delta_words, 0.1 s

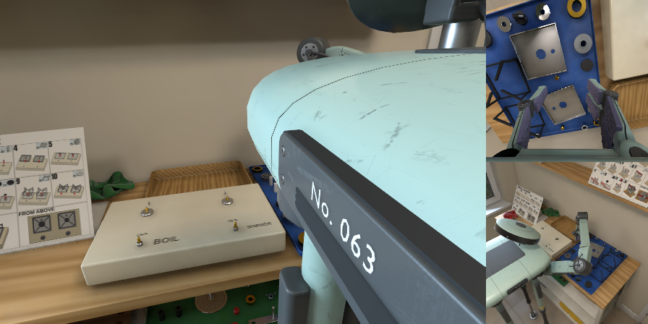R 176 255 707, 0 100 0, -100 0 2, 69. Base. Camera 443, -1 39 92, 100 4 0

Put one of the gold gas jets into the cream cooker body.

R right 19 down 38 away 13 cw 4 close 35 B500500500
